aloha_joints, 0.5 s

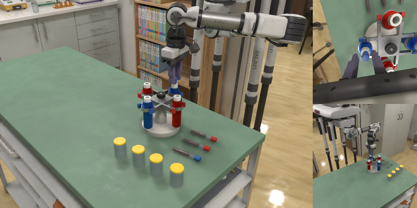R joints -68 99 75 129 74 95 27, 595 12 174, 0 0 -100, 100 0 0, 31. Torso joints 688. Base. Camera 1400 506 608, -71 -50 -50, -58 81 0
[-1.187, 1.731, 1.316, 2.259, 1.286, 1.663, 0.469, 0.28, 0.688, 0.000, 0.000, 0.000]

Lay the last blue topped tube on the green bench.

[-1.187, 1.734, 1.311, 2.254, 1.283, 1.665, 0.469, 0.12, 0.688, 0.000, 0.000, 0.000]
